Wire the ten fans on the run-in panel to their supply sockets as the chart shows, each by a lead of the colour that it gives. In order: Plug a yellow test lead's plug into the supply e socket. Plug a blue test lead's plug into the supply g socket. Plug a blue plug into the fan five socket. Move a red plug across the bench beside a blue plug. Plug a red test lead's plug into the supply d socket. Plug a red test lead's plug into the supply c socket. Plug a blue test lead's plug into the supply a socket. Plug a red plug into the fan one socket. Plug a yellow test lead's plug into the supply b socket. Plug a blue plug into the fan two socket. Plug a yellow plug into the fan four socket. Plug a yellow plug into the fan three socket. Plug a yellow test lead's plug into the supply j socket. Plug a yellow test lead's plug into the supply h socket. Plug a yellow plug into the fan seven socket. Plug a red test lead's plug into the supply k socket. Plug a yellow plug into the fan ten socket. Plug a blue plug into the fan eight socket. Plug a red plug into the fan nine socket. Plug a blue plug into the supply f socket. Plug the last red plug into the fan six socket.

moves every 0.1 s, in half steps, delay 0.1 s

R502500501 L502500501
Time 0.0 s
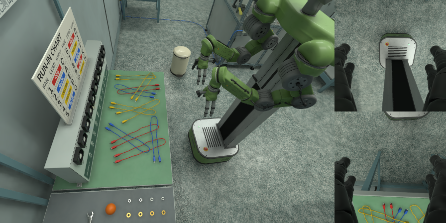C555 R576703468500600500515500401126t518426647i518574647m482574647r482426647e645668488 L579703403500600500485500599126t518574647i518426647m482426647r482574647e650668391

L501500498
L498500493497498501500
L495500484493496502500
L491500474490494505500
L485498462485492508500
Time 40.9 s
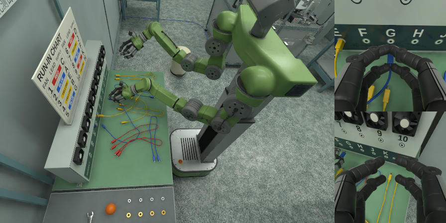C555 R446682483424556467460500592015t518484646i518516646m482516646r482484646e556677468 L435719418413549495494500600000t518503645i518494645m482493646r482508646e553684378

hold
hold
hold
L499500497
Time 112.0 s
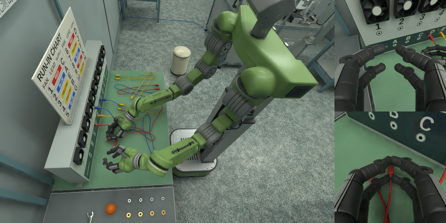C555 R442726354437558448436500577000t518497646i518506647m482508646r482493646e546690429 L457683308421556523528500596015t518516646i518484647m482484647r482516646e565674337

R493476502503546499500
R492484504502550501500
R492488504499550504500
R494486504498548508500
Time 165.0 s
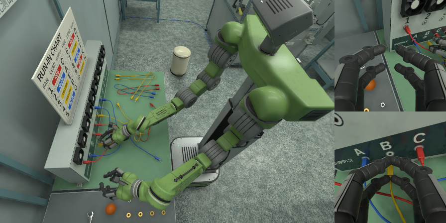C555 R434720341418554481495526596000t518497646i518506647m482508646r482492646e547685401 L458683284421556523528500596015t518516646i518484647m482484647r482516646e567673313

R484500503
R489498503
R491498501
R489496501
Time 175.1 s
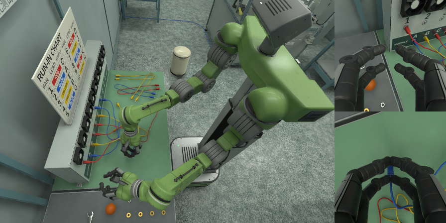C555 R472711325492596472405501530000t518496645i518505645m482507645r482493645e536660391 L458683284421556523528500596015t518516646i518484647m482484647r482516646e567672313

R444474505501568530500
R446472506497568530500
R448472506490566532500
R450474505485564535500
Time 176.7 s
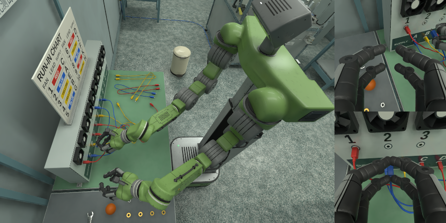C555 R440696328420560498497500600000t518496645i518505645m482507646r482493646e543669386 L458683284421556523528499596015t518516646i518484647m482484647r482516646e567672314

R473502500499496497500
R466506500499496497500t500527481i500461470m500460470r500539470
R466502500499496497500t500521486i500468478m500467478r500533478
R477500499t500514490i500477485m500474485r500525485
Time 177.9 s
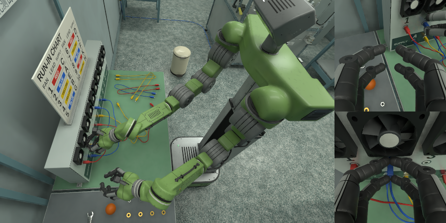C555 R428695327422562495494500600000t518494644i518506644m482508645r482492645e534661383 L459683284420556523528500596015t518516646i518484647m482484647r482516646e567671314

Rt500529480i500461468m500457467r500542467
R495500503
R503500503
R507502504t500525483i500464473m500460470r500540470
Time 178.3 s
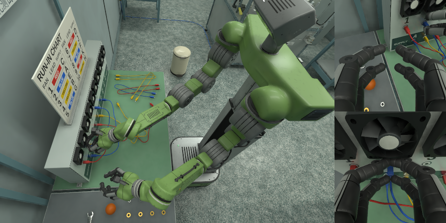C555 R428695327422562495494500600000t518496643i518505643m482508646r482492645e534661383 L458683284421556523528500596015t518516646i518484647m482484647r482516646e567671314

R510502503t500519488i500471481m500467478r500533478
Rt500513493i500479488m500475485r500526485
Rt500506497i500488495m500483492r500517492
Rt500499500i500498500m500493497r500507497
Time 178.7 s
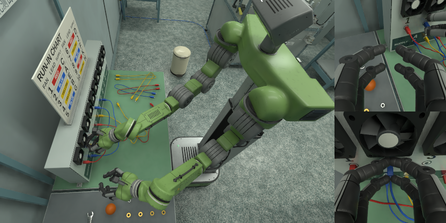C555 R429695327421562495494500600000t518495643i518505644m482508646r482492646e535662383 L458683284421556523528500596015t518516646i518484647m482484647r482516646e567671314

R506500502t500496501i500503501m500498499r500503499
Ri500503501
Rt500499500
Rt500509496i500489494m500486493r500514493
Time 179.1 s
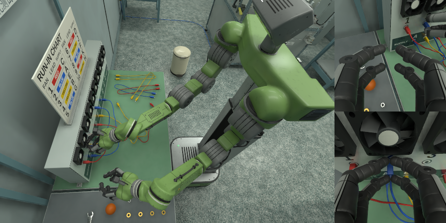C555 R429696327421562495494500600001t518491644i518508645m482508646r482492646e535662384 L458683284421556523528500596015t518516646i518484647m482484647r482516646e567671314

Rt500522488i500471481m500469480r500531480
Rt500524485i500468476m500465475r500535475
Rt500513492i500479487m500474484r500525484
Rt500496500i500500499m500493496r500506496
Rt500485503i500514504m500506501r500493501
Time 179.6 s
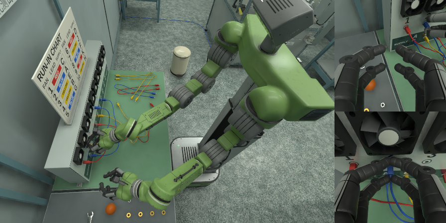C555 R429696327421562495494500600000t518495643i518505643m482508646r482492646e535662383 L458683284421556523528500596015t518516646i518484647m482484647r482516646e567671314

Rt500485503i500516504m500508501r500491501
Rt500490503i500513504m500510502r500490502
R508492502t500497501i500505501m500505501r500495501
R527478507t500501500i500500501r500499500
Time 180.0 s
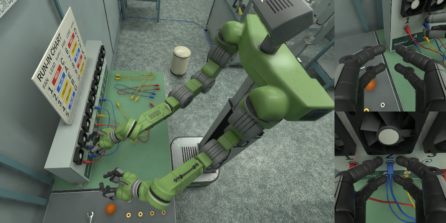C555 R429696327421562495494500600023t518480646i518519647m482515647r482484647e535662384 L458683284421556523528500596015t518516646i518484647m482484647r482516646e567671314

R547460511499500502500t500502500i500498500
R557440527500500506500t500502500r500501500
R556434543501500511500t500502500i500498499
R556462554501500511500
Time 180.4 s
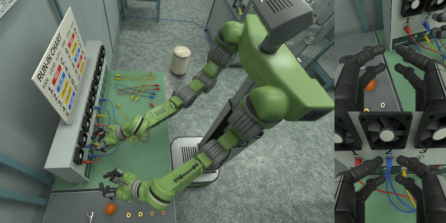C555 R438686331420559495493500600020t518482646i518518647m482516647r482484647e544667389 L458683284421556523528499596015t518516646i518484647m482484647r482516646e567671314

R549492551501502511500
R529504533500502506500i500499500
Rt500501501
R501500503i500499500
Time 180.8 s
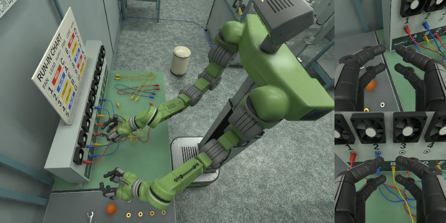C555 R447684339416554494493500600017t518483646i518517647m482516647r482484647e550673395 L458683285421556523528500596015t518516646i518484647m482484647r482516646e567671314

hold
R501498511t500501500 L501500509
R496498539500498500500e499498504 L499504537498506499500e498516508
R490498570501496498500 L494510570499512497500
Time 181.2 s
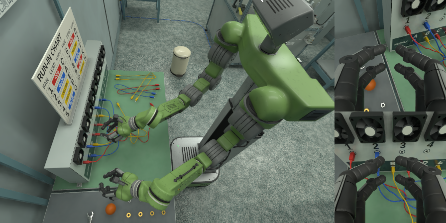C555 R446684340416554495494500600016t518484647i518516647m482516647r482484647e551673397 L458684285421556523528500596015t518516646i518484647m482484647r482516646e567672315

R486500603501492498500 L489518599499518496500
R482496622500490500500 L487522618499520496500
R481498631501490498500 L487524626499522497500
R481496631501492498500 L487524626499524497500
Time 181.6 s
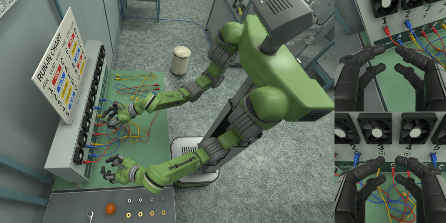C555 R442684361417555490488500599015t518485647i518516647m482516647r482484647e554677410 L455688307426559533540500592015t518516646i518484647m482484647r482516646e568675320

R484496627501492498500 L487524626501524498500
R488498629501490498500 L487526624503524499500
R492498630500488500500 L487526624502524501500
R493498632500488500500 L487524624502524501500
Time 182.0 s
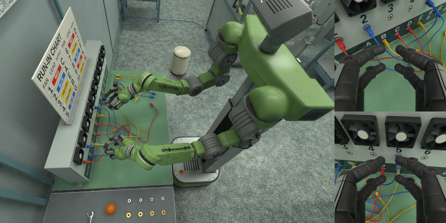C555 R439684388419557484480500598015t518485647i518516647m482516647r482484647e558679422 L452693334433560545555499584015t518516646i518484647m482484647r482516646e566676325

R494496630500488500500 L487524624503524503500
R494498630501488498500 L487524624503524503500
R492498630501488498500 L486524623503524503500
R492496630500488500500 L486524623505522504500
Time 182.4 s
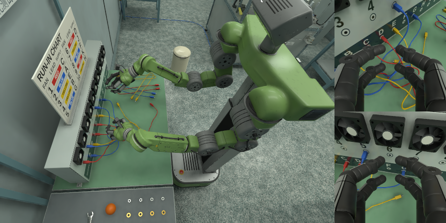C555 R438683416421557476471500596015t518485647i518516647m482516647r482484647e557678431 L450699361441558556569499573015t518516646i518484647m482484647r482516646e561678330

R494498628500488500500 L488526622505522504500
R501498626500490500500 L488526622506522506500
R525498619500490500500 L486528622506522506500
R546496605499492502500 L488538616506520506500
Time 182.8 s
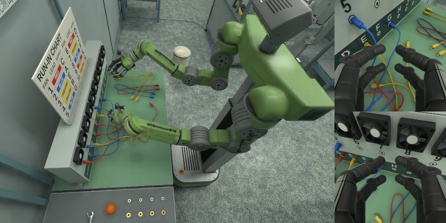C555 R436683440423557470464500593015t518485647i518516647m482516647r482484647e553676438 L447704384449555566578498562015t518516646i518484647m482484647r482516646e555679334

R555496577 L490558602506516506500
R552496548502498501500 L493574582504510506500
R531498521 L494572557503506505500
L497558535503504503500
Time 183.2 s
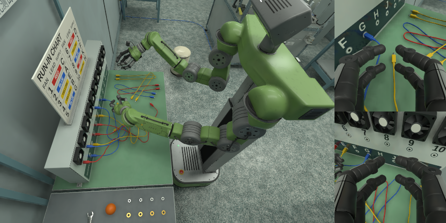C555 R447683458424556467460499592015t518485647i518516647m482516647r482484647e558676444 L444718408456551574586499552015t518516646i518484647m482484647r482516646e546682343

L498532514
L499510502
hold
hold
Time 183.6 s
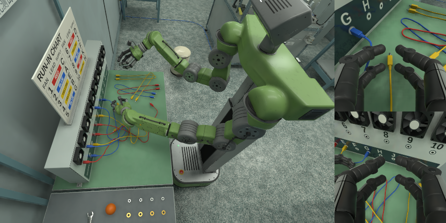C555 R447683458424556467460499592015t518485647i518516647m482516647r482484647e558676444 L444724412456550575586499551015t518516646i518484647m482484647r482516646e545683344

hold
R503498499
R503498497 L501498498
R502498492
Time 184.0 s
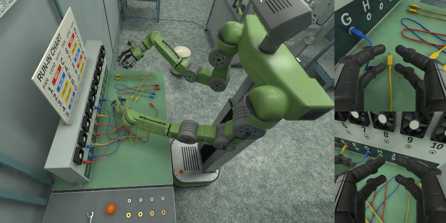C555 R447683458424556467460499592015t518485647i518516647m482516647r482484647e558676444 L444724412456550575586500551015t518516646i518484647m482484647r482516646e545683344

hold
R503498497
hold
hold
L499512504
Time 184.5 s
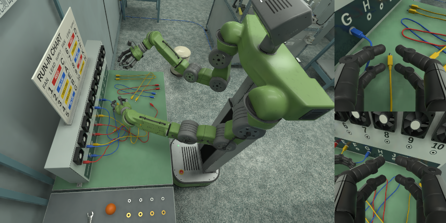C555 R447683458424556467460499592015t518485647i518516647m482516647r482484647e558676444 L444724412456550575586500551015t518516646i518484647m482484647r482516646e545683344

L496526507500498500500
L495532509500496500500
L495528509499496502500
L498516506499496502500
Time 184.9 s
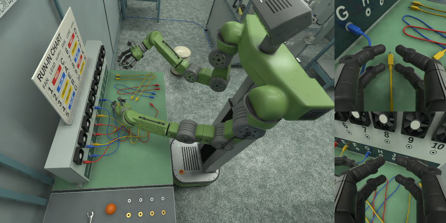C555 R447683458424556467460499592015t518485647i518516647m482516647r482484647e558676443 L443729413455550574585500552015t518516646i518484647m482484647r482516646e543684345

hold
hold
Lt500498500i500503500m500503500r500498500
Lt500496500i500505500m500505500r500496500
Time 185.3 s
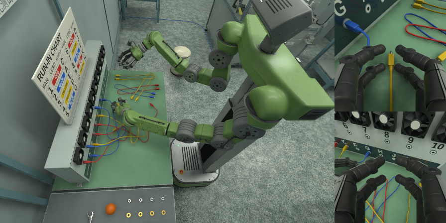C555 R447683458424556467460499592015t518485647i518516647m482516647r482484647e558676443 L442730414454550573585500553014t518515646i518485647m482485647r482515646e544684345

Lt500496500i500505500
Lt500496500i500505500m500505500r500495500
Lt500496500i500505500m500505500r500495500
Lt500496500i500505500m500506500r500498500
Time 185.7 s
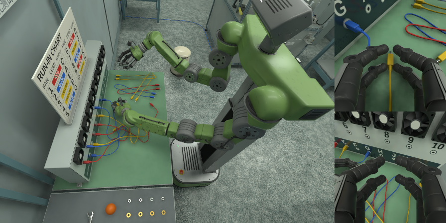C555 R447683458424556467460499592015t518485647i518516647m482516647r482484647e558676443 L442730414453550573585501553003t518510646i518491647m482489647r482512647e544684345

Lt500496501i500505500m500500499r500501500
Lt500496500i500505500m500499499
Lt500495500i500506500
Lt500493499i500507499r500501500
Lt500495499i500504498r500500501
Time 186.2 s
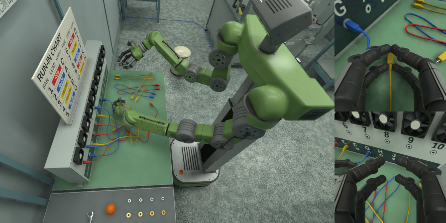C555 R447683458424556467460499592015t518485647i518516647m482516647r482484647e558676443 L442731414454550573585501553000t518507647i518494648m482490646r482511646e544684345

Lt500489494i500517491m500513495r500487495
Lt500478486i500534478m500529484r500471484
Lt500468477i500546463m500541470r500458470
Lt500466475i500548458m500543466r500457466
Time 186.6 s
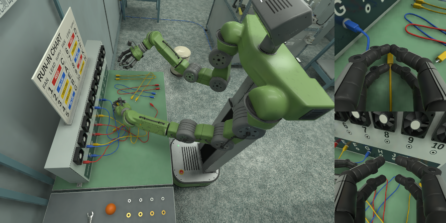C555 R447683458424556467460499592015t518485647i518516647m482516647r482484647e558676443 L442731414454550573585500553000t518504647i518494648m482492645r482508646e544684345

L503496497r500457466
L506474494
L509444490500496500500
L516420484499482497500
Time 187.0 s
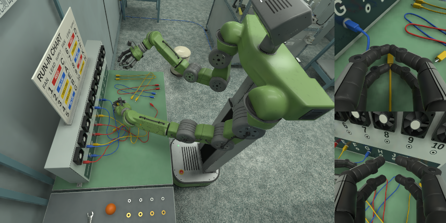C555 R447683458424556467460500592015t518485647i518516647m482516647r482484647e558676443 L443729414454550573585500553000t518503646i518495648m482493645r482508646e544684345

L523412480497468497500
R505498497500500500500 L527408475498460499500
L526410471500456500500
L522422459499454497500
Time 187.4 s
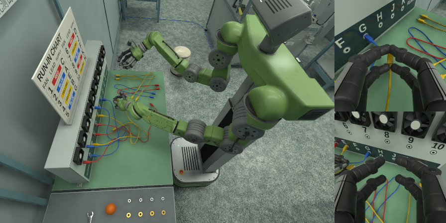C555 R447683458424556467460500592015t518485647i518516647m482516647r482484647e558676444 L446712409441552562573500569000t518503646i518495648m482493645r482508646e556681344

L518434445499452496500e542486494
L513452433499450497500e533498494
L509462425499448497500
L509466421498450499500
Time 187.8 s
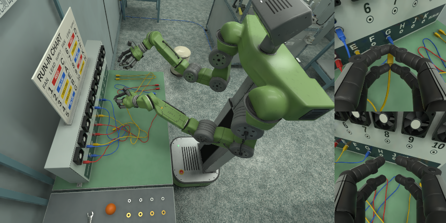C555 R447683458424556467460500592015t518485647i518516647m482516647r482484647e558676444 L449698398425554539545499589000t518503646i518495648m482493646r482508646e566678342

L505472420499452502500
L490484425499458504500
L474496431499466504500
L463508438499474502500
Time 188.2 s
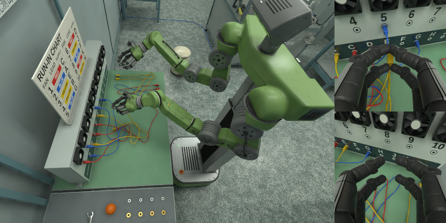C555 R448683457424556467460500592015t518485647i518516647m482516647r482484647e558676444 L448692380416553509511500599000t518503646i518495648m482493646r482508646e568677341

L459512445500480500500
L460512454500482500500
L467508460499486502500
L483506476499492502500
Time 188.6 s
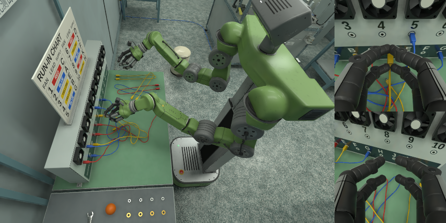C555 R447683457424556467460500592015t518485647i518516647m482516647r482484647e558676444 L440695370415553498498500600000t518503646i518495648m482493646r482508646e564677342

L495502488
hold
hold
hold
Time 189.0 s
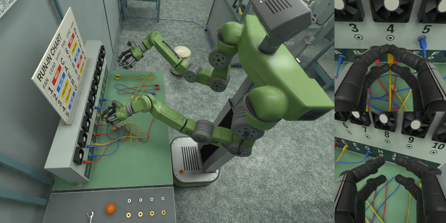C555 R448683458424556467460500592015t518485647i518516647m482516647r482484647e558676444 L438696366415552495494500600000t518503646i518495648m482493646r482508646e562677342

hold
hold
L504500501
hold
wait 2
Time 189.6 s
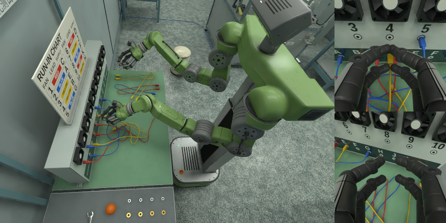C555 R447683458424556467460500592015t518485647i518516647m482516647r482484647e558676444 L438696367415552495494500600000t518503646i518495648m482493646r482508646e562677342

L487496496501500496500
L470496495501498492500
L464496495501498490500
L468498496501500492500
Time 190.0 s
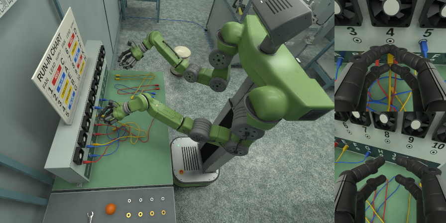C555 R447683458424556467460500592015t518485647i518516647m482516647r482484647e558676444 L433696366417556495494500600000t518503646i518495648m482493646r482508646e556675343

L477496495
L487496496501500498500
L492496498
L492498498
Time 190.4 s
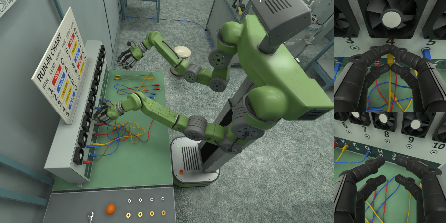C555 R447683458424556467460500592015t518485647i518516647m482516647r482484647e558676444 L428696366419558495494500600000t518503646i518495648m482493646r482508646e551673344

hold
hold
hold
R501498498
L496498499
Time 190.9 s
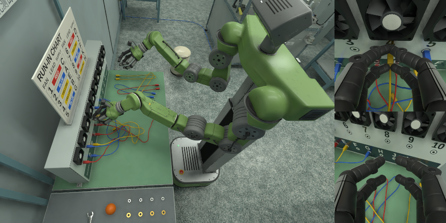C555 R448683458424556467460500592015t518485647i518516647m482516647r482484647e558676444 L428696366419558495494500600000t518503646i518495648m482493646r482508646e551672344

L490498499
L482500496
L476500496
L473498498
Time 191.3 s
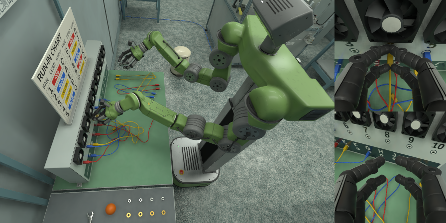C555 R448682458424556467460500592015t518485647i518516647m482516647r482484647e558676444 L426696366419559495494500600000t518503646i518495647m482493645r482508646e548671345

L480498498i500548459
L482498496
L492498498
L501498498
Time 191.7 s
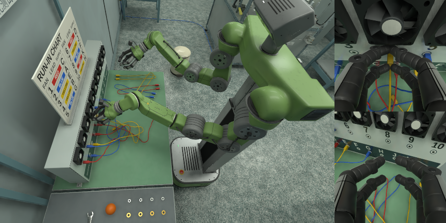C555 R448682458424556467460500592015t518485647i518516647m482516647r482484647e558676444 L426696366419559495494500600000t518503646i518495647m482492646r482508646e548671345

L504498499
L504498499
L504498499
hold
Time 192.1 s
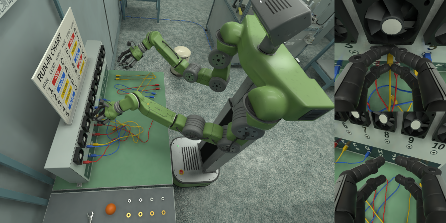C555 R447683457424556467460500592015t518485647i518516647m482516647r482484647e558676444 L426696366419558495494500600000t518503646i518495647m482493646r482508646e549672344

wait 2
Lt500472480i500543465m500538471r500461471
Lt500488492i500523485m500521488r500479488
Lt500506499i500498497m500499499r500500499
Lt500512501i500490499m500492501r500507501
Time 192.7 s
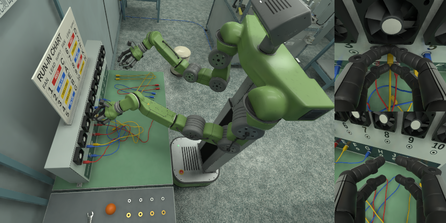C555 R447683458424556467460500592015t518485647i518516647m482516647r482484647e558676444 L426696366419558495494500600000t518506646i518495646m482492646r482508646e550672344

Lt500510501m500491501r500509501
Lm500492501r500508501
Lm500497500r500503500
hold
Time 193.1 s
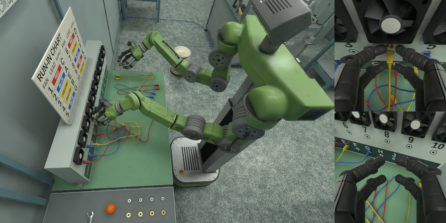C555 R448683458424556467460500592015t518485647i518516647m482516647r482484647e558676444 L426696366419558495494500600014t518516647i518485646m482483646r482516646e550672344

L519492500m500501500r500499500
L546480502
L575470516
L597464533499500502500
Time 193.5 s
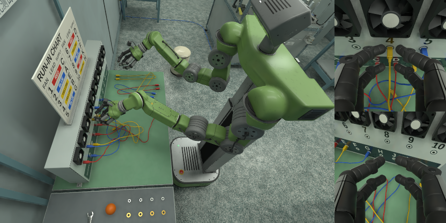C555 R447683458424556467460500592015t518485647i518516647m482516647r482484647e558676444 L435692367419558495494500600015t518516647i518485646m482484646r482516646e557673344

L576460543501500504500
L533456548500500506500
L500466538
L494486517499498502500
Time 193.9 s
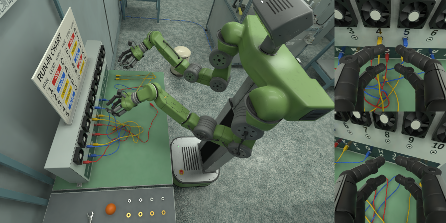C555 R448683458424556467460500592015t518485647i518516647m482516647r482484647e558676444 L444684376417555495494500600015t518516647i518485646m482484646r482516646e562672346

L499496502
hold
hold
hold
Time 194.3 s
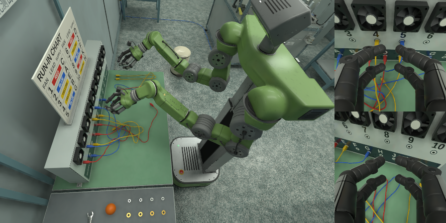C555 R447683458424556467460500592015t518485647i518516647m482516647r482484647e558676444 L443684377416555494493500600015t518516647i518485646m482484646r482516646e561672346

hold
Le492530504
L503498497
L503498497
